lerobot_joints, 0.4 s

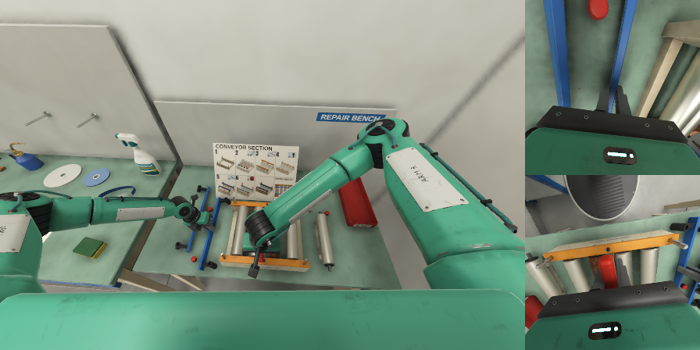R joints 85 10 -122 121 -114 65 121, 327 3 1027, 0 0 -100, 4 100 0, 15. L joints 64 49 -113 94 87 -35 36, 480 242 882, -2 -37 -93, -7 -93 37, 11. Torso joints 886. Base. Camera 134 1 1674, 65 -1 -76, -1 -100 0
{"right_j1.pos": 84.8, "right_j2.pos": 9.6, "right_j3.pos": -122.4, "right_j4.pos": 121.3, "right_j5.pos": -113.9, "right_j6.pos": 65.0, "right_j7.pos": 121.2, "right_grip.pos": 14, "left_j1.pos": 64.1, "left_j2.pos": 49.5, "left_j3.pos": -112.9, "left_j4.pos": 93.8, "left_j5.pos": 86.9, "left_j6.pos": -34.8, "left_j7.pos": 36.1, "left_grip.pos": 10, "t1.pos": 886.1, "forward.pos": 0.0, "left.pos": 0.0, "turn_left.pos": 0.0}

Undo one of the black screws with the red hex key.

{"right_j1.pos": 84.5, "right_j2.pos": 11.1, "right_j3.pos": -123.2, "right_j4.pos": 122.9, "right_j5.pos": -115.4, "right_j6.pos": 65.1, "right_j7.pos": 121.8, "right_grip.pos": 0, "left_j1.pos": 63.9, "left_j2.pos": 49.5, "left_j3.pos": -112.8, "left_j4.pos": 93.7, "left_j5.pos": 86.9, "left_j6.pos": -34.7, "left_j7.pos": 36.4, "left_grip.pos": 20, "t1.pos": 886.1, "forward.pos": 0.0, "left.pos": 0.0, "turn_left.pos": 0.0}
